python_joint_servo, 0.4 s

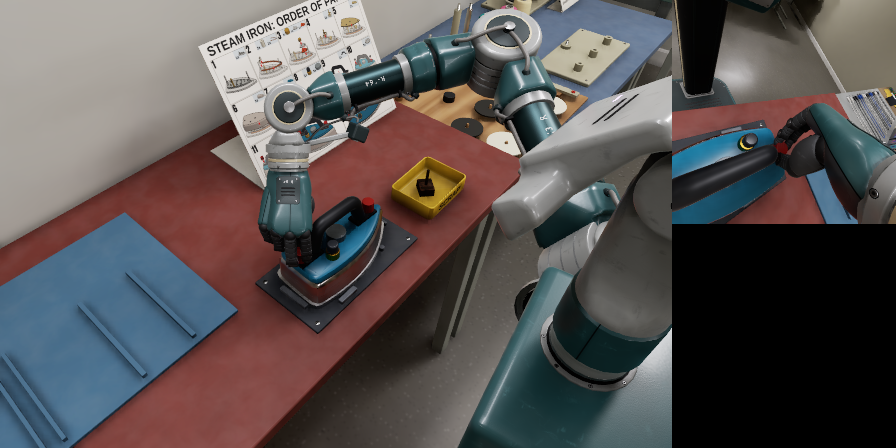R joints 116 45 -116 101 -36 72 98, 443 -88 102, 0 0 -100, -55 84 0, 7, tips 13 33 124, 23 53 125, 5 55 125, -10 43 56, -22 42 51. Torso joints 561. Base. Camera 113 308 707, 38 -57 -72, -83 -56 0
arm.servo_j([2.032, 0.787, -2.025, 1.756, -0.630, 1.265, 1.705])
arm.gripper.move(0.007)
arm.move_thumb(0.013, 0.033, 0.124)
arm.move_index(0.023, 0.053, 0.125)
arm.move_middle(0.005, 0.055, 0.125)
arm.move_ring(-0.010, 0.043, 0.056)
arm.move_little(-0.022, 0.042, 0.051)
torso.move(0.561)
base.move(0.000, 0.000, 0.000)

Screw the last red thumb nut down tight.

arm.servo_j([2.032, 0.789, -2.025, 1.755, -0.629, 1.263, 1.704])
arm.gripper.move(0.000)
arm.move_thumb(0.017, 0.036, 0.123)
arm.move_index(0.023, 0.054, 0.124)
arm.move_middle(0.006, 0.055, 0.124)
arm.move_little(-0.021, 0.042, 0.051)
